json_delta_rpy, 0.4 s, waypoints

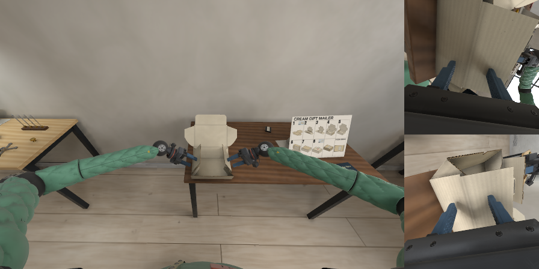R 650 -184 98, 0 81 -59, 0 59 81, 62. L 653 63 100, -1 -81 -59, 0 -59 81, 62. Base. Head 0 41. Camera 146 -1 778, 75 0 -67, 0 -100 0

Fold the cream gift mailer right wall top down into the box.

{"right": {"position": {"x": -0.4, "y": 3.1, "z": -6.7}, "rotation": {"roll": -5.1, "pitch": 0.0, "yaw": 0.0}, "grip": 0.49}, "left": {"position": {"x": -0.2, "y": -2.7, "z": -7.4}, "rotation": {"roll": 5.3, "pitch": -0.3, "yaw": 0.0}, "grip": 0.48}, "head": {"pan": 0.5, "tilt": 0.1}}
